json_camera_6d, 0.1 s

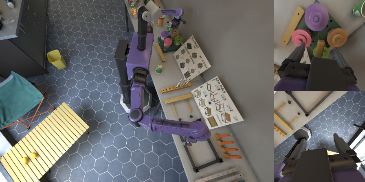R 299 276 788, 0 41 91, -17 90 -40, 94. L 429 -708 1452, 1 41 91, 72 -63 28, 94. Base. Camera 1264, 0 -41 -91
{"right": {"position": [0.299, 0.276, 0.788], "rotation": [0.986, 0.152, -0.071, -0.168, 0.899, -0.405], "gripper": 0.094}, "left": {"position": [0.429, -0.708, 1.452], "rotation": [-0.693, -0.656, 0.297, 0.721, -0.635, 0.279], "gripper": 0.094}, "base": [0.000, 0.000, 0.000]}

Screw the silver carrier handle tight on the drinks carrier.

{"right": {"position": [0.299, 0.276, 0.788], "rotation": [0.986, 0.152, -0.071, -0.168, 0.899, -0.404], "gripper": 0.094}, "left": {"position": [0.428, -0.707, 1.453], "rotation": [-0.697, -0.653, 0.296, 0.717, -0.638, 0.281], "gripper": 0.054}, "base": [0.000, 0.000, 0.000]}
